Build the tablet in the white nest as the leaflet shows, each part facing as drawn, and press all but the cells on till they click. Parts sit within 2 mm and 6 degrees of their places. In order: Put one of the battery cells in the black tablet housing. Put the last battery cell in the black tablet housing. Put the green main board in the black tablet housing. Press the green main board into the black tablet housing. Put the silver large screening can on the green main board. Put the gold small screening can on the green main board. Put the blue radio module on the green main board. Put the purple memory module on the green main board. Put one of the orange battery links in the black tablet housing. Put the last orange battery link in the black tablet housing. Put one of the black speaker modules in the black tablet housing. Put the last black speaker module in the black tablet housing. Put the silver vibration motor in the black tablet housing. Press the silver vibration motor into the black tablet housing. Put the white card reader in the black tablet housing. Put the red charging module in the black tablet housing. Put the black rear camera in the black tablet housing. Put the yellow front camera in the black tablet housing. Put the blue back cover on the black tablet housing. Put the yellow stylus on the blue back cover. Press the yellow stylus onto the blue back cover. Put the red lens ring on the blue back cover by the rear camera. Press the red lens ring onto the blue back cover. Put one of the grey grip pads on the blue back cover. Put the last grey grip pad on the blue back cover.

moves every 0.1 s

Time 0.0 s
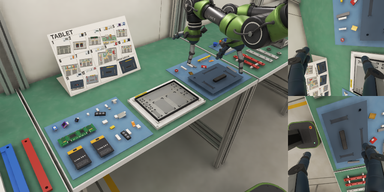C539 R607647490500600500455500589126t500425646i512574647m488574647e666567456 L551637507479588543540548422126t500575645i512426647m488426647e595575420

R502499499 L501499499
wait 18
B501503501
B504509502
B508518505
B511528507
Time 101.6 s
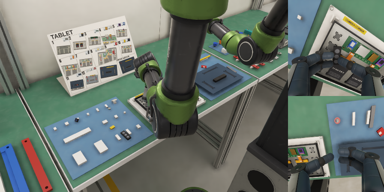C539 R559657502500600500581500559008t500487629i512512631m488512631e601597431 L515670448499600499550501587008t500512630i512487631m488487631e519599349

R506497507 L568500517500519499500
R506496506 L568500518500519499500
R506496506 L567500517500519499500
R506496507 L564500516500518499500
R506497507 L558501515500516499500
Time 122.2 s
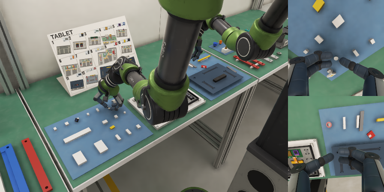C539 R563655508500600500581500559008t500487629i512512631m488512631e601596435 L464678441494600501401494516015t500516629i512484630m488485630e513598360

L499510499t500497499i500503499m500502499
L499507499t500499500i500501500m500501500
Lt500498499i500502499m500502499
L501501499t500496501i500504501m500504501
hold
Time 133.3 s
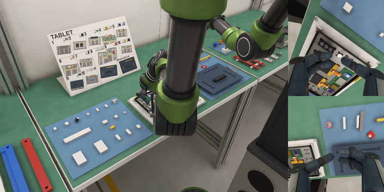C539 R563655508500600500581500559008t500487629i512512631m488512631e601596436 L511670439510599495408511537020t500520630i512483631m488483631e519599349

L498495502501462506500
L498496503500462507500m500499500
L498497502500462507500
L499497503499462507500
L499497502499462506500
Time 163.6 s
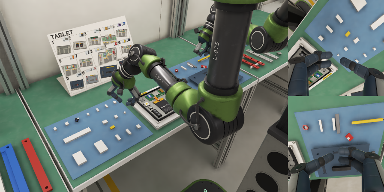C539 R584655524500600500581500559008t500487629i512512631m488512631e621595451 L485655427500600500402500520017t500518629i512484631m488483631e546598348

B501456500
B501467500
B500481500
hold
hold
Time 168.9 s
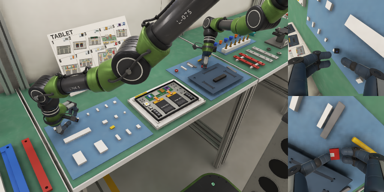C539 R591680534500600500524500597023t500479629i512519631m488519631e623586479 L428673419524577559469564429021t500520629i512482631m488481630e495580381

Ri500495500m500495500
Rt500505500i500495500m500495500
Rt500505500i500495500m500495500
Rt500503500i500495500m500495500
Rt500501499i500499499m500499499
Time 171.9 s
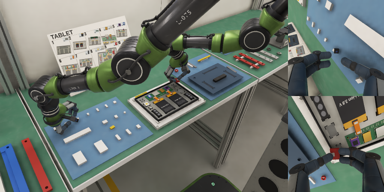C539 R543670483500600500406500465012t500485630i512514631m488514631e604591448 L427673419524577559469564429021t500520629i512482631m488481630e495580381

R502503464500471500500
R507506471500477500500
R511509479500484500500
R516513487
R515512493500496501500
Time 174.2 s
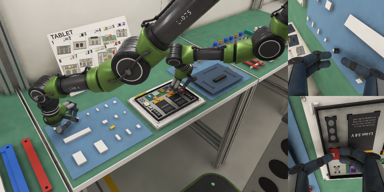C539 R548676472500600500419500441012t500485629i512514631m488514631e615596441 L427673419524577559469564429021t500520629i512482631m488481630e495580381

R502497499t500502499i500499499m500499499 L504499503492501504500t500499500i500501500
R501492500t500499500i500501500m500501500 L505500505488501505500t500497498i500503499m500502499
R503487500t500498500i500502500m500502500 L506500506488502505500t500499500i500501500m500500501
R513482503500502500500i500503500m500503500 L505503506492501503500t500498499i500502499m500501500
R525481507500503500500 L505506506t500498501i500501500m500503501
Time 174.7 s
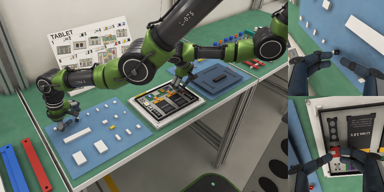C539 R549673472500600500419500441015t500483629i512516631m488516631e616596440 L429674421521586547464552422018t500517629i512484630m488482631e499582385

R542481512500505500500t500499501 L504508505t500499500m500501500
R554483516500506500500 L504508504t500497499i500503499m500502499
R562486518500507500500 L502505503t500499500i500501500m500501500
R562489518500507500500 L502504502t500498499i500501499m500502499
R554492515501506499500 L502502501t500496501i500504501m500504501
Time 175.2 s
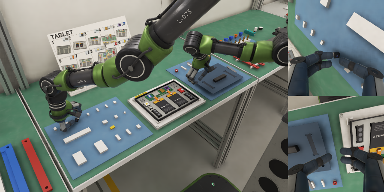C539 R571666479499600499414499449017t500482630i512517631m488517631e635599436 L429678423521586547464551422013t500515628i512486630m488484630e497580386

R542494512501505499500 Lm500505500
R525496507 L501499500i500504501
Lt500496500i500505500m500505500
R504499501 L501498500t500495500i500505500m500505500
Li500505500m500505500
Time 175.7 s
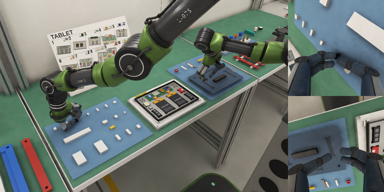C539 R581664482500600500412500452017t500482630i512517631m488517631e642599433 L429678423521586547465551422001t500509629i512491631m488491631e497580387

Lt500501500i500500499m500505500
Lt500499499i500502498m500500499
R507499503 Lt500500499i500501498
R517497509 Lt500503500i500497500m500495500
R531494517 L501496498t500506501i500494501m500493501
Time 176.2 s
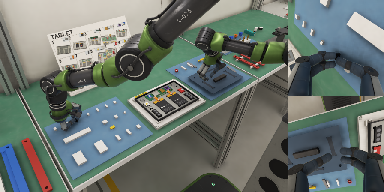C539 R583664483500600500412500452017t500482630i512517631m488517631e643599433 L430678423521586547465551422000t500509629i512492630m488492630e497580386

R545492524 L500491496t500507501i500493501m500493501
R554491529 L499486493
R559491530 L498483492499500501500t500503500m500497500
R561491529 L498484492t500505500i500495500m500494500
R562491527 L499487493m500495500
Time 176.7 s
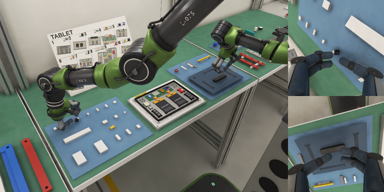C539 R605661495500600499412499452017t500482630i512517631m488517631e649599425 L429673421520587546464550421015t500516630i512485631m488485631e500583385

R563491525 L500493496
R563491523 L501499500
R564491521 L501502502
R566491518 L502502502
R567491515
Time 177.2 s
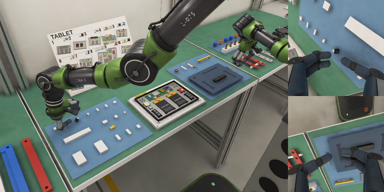C539 R631657505499600499412499452017t500482630i512517631m488517631e647597416 L428672420520587546464550421022t500520630i512481631m488481631e500583384

R567491513
R567491510
R567491508
R566490507
R562490506
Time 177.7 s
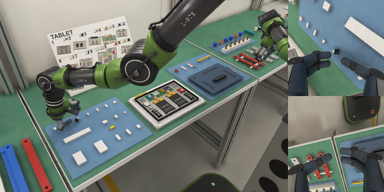C539 R659653509499600499412499452017t500482630i512517631m488517631e639597415 L429672420520587546464550421022t500520630i512481631m488481631e500583384

R553491505
R542493503
R529496502
hold
R507499500
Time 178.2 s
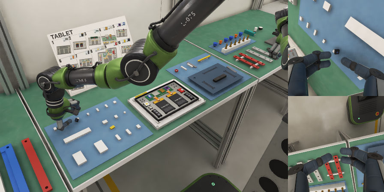C539 R676650511500600500412500452017t500482630i512517631m488517631e636598420 L429672420520587546464550421022t500520630i512481631m488481631e500583384

hold
hold
hold
L500503500505500498500t500496500i500504500m500504500
L500507501510500496500t500498499i500502499m500502499
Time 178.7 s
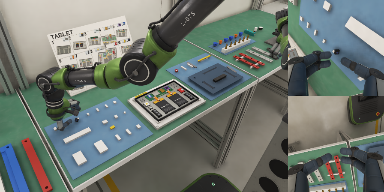C539 R676650511500600500412500452017t500482630i512517631m488517631e636598420 L429673420521585548465553423019t500518630i512482631m488482631e500583384

L500509503509500496500t500497500i500504500m500503500
L502510504t500498499i500502499m500501499
L504509505502500499500t500496498i500503499m500503499
L504507505t500499500i500501500m500501500
L503505505
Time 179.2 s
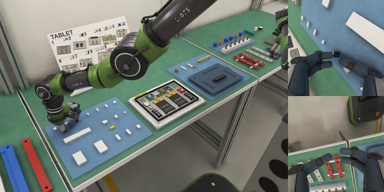C539 R676650511500600500412500452017t500482630i512517631m488517631e636598420 L429677423524581554467559426013t500515629i512486630m488485630e494578385

L503503504t500498502i500503501m500503501
Lt500496500i500505500m500504500
Lt500495500i500505500m500505500
L501500499t500495500i500505500m500505500
Lt500495500i500505500m500505500
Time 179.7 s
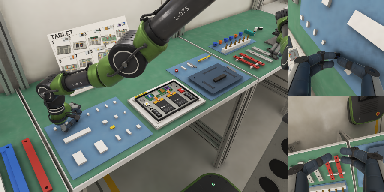C539 R676650511500600500412500452017t500482630i512517631m488517631e636598420 L429678424524581554467559426003t500510630i512490631m488490631e493577386

Lt500495500i500505500m500505500
L501499499t500499500i500501499m500505500
Lt500498498i500503498m500500499
Lt500496497i500504497m500500499
L501497499t500496497
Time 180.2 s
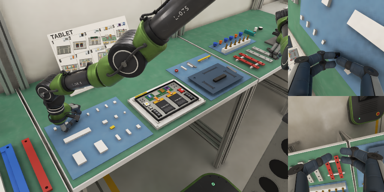C539 R676650511500600500412500452017t500482630i512517631m488517631e636598420 L429678423524581554467559426000t500509630i512490632m488494630e493577386

L501493498i500505497m500501499
L506486500499501501500
L516479504496503503500
L532478511492507504500
L548481519488510506500
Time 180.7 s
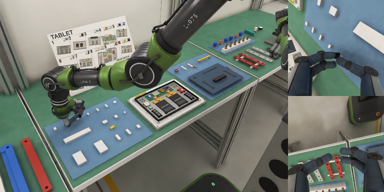C539 R676650510500600500412500452017t500482630i512517631m488517631e636598420 L435672425523585548461553425000t500509630i512490632m488494629e504585384

L558488526486511508500
L563493529485512509500
L564497530486513509500
L564498530486513509500
L564499530486513510500
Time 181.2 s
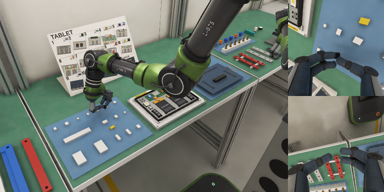C539 R676650511500600500412500452017t500482630i512517631m488517631e636598420 L461670437518595524442530424000t500509630i512490632m488494629e528595385

L564499529486513511500
L564500529487513511500
L564500529488513511500
L562500528489512512500
L558500526490511511500
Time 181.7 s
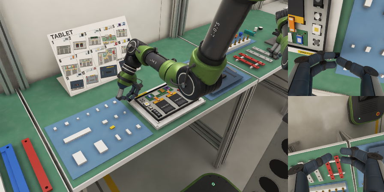C539 R676650511500600500412500452017t500482630i512517631m488517631e636598420 L488670449502600503426504433000t500509630i512490632m488494629e541597385

L549502522491510510500
L539505517493508507500
L526508511496505505500
L513509505
L504509501
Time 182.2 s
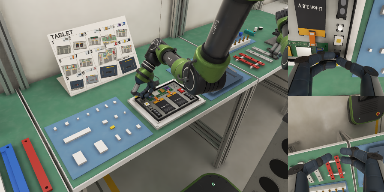C539 R676650511500600500412500452017t500482630i512517631m488517631e636598420 L501673455493600495420491440000t500509630i512490632m488494629e545597388

hold
R500499499
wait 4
L500500498
L499500498
hold
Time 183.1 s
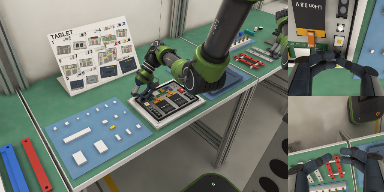C539 R676650511500600500412500452017t500482630i512517631m488517631e636598420 L501674455493600495420492440000t500509630i512490632m488494629e545597389

hold
hold
hold
L500501498500497500500
L499502498499494500500
L498504498
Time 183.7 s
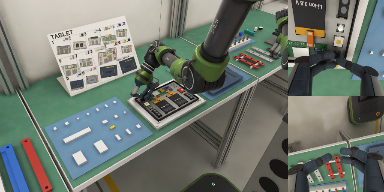C539 R676650511500600500412500452017t500482630i512517631m488517631e636598420 L500674454493600494423491437000t500509630i512490632m488494629e544597389

L499506498
L500506499500499500500
L500505499
hold
L500499499
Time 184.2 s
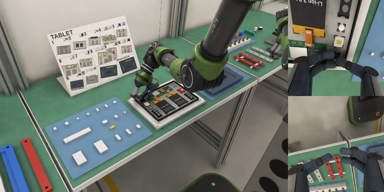C539 R676650511500600500412500452017t500482630i512517631m488517631e636598420 L500676454493600494424491436000t500508628i512489632m488494629e544596391

Lt500498500i500507496
hold
hold
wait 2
L500499498t500499500i500504498
L500498498t500499500i500501500
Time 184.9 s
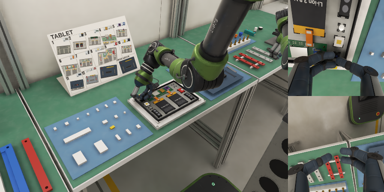C539 R676650511500600500412500452017t500482630i512517631m488517631e636598420 L500675455493600494424491436000t500508629i512489632m488494629e544596391

L501493499t500501500i500498500m500499500
L500488497t500503500i500497500m500497500
L494486490t500505500i500496500m500494501
L487488480501499500500i500499499
L478491467t500511500i500492499m500488501
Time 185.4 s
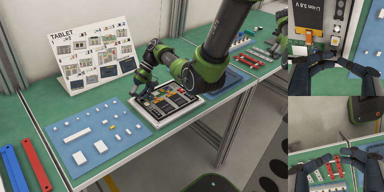C539 R676650511500600500412500452017t500482630i512517631m488517631e636598420 L498671452493600494424491436007t500512629i512486632m488490630e544597387

L471494456501498499500t500511500i500492499m500488501
L467496450
L465498448501498499500
L465499448501498500500
L466500448500498500500
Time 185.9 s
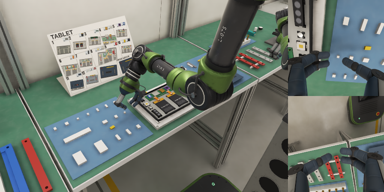C539 R676650511500600500412500452017t500482630i512517631m488517631e636598420 L485670432495600496425494434027t500523629i512478631m488478631e547599375

L468501451500498500500
L471502456500498500500
L476503464
L482505472500499501500
L490508483
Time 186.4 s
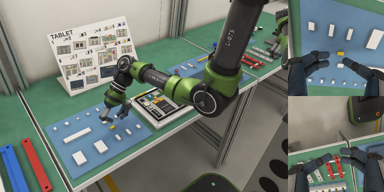C539 R676650511500600500412500452017t500482630i512517631m488517631e636598420 L473671415496600496427495432028t500523629i512478631m488478631e549599370

L495509492
L499507497
hold
hold
hold
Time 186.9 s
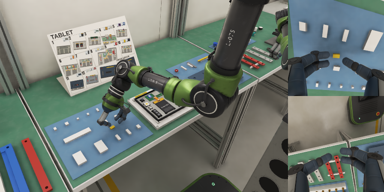C539 R676650511500600500412500452017t500482630i512517631m488517631e636598420 L471674413496600496427494432028t500523629i512478631m488478631e549599370

L500505499t500496500i500504500m500504500
L499511500500501500500t500498499i500502499m500502499
L499514500t500497500i500503500m500503500
L499514499i500502499
L500510498t500497499i500503499m500502499
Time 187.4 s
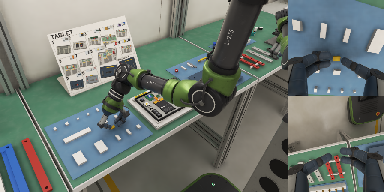C539 R676650511500600500412500452017t500482630i512517631m488517631e636598420 L471678413496600496426494433021t500520629i512481630m488481631e548599371

L500507498t500499500i500501500m500501500
Lt500497499i500502499m500502499
L501502499t500496501i500504501m500504501
hold
Lt500496501i500504501m500504501
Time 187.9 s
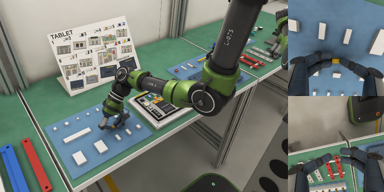C539 R676650511500600500412500452017t500482630i512517631m488517631e636598420 L471680413496600496426494433013t500515629i512485631m488485631e548599372

Lt500495500i500505500m500505500
Lt500495500i500505500m500501500
Lt500495500i500505500
Lt500499500i500505500
Lt500501500i500505500
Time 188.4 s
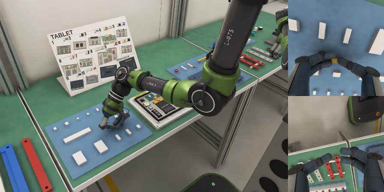C539 R676650511500600500412500452017t500482630i512517631m488517631e636598420 L471680413495600496426494433006t500512630i512492631m488484632e548599372

Lt500499499i500500499
L501500499t500496498i500500499m500503498
Lt500495498i500500499m500504498
L501497499i500501499
L501493499m500505498
L506485505500504500500
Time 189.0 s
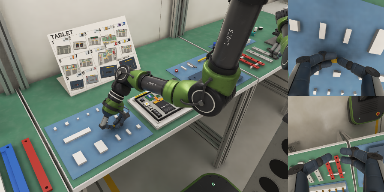C539 R676650511500600500412500452017t500482630i512517631m488517631e636598420 L471679413496600496426494433005t500511630i512493629m488484632e548599371

L515476514500510500500
L527473526500518500500
L539478537500526500500
L548487545500532500500
L552494550501536500500
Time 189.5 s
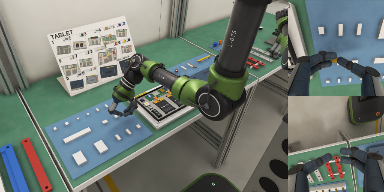C539 R676650511500600500412500452017t500482630i512517631m488517631e636598420 L483670424494600497411493455005t500511630i512493629m488484632e553599366

L553498551501537499500
L552499551501537499500
L552500551501536499500
L553500551501536499500
L553500551501537499500
